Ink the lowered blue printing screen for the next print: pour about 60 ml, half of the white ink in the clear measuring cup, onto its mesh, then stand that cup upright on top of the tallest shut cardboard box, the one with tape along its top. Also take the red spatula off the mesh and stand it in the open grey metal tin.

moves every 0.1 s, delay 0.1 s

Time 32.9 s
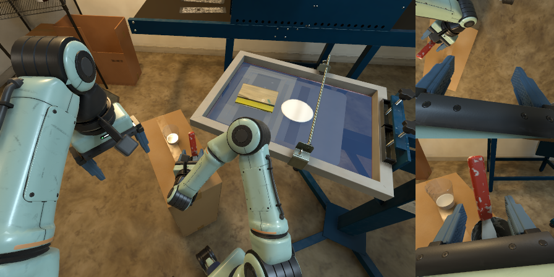C554 R485671358512532594598482493064e526598325 L455594305500600500423500437094e455568237

R496492465e480488489
R496491461e474484483
R496491461e472483480
R495491465e473483479
R496493473e479487483
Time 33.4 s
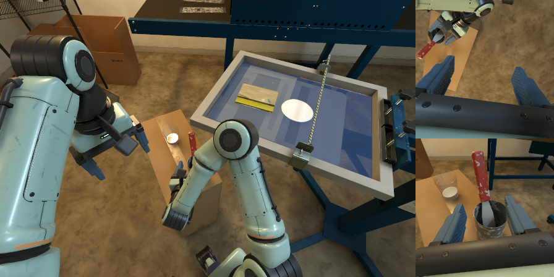C554 R484667342512532594598482494064e515592318 L455594305500600500423500437094e455568238

R497495482e486491488
R499498491
hold
hold
R500500500
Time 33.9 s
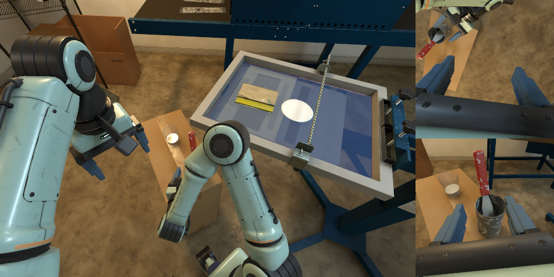C554 R483665337512532594598482493064e511590315 L455594305500600500423500437094e455568237

hold
hold
hold
hold
hold
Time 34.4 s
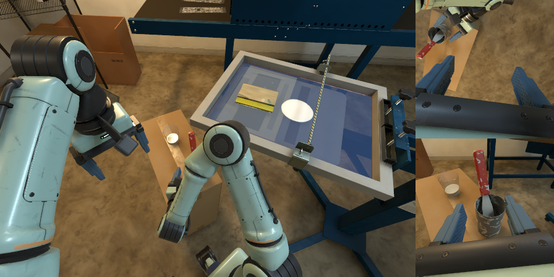C554 R483665337513532594598482493064e511590315 L455594305500600500423500437094e455568237

hold
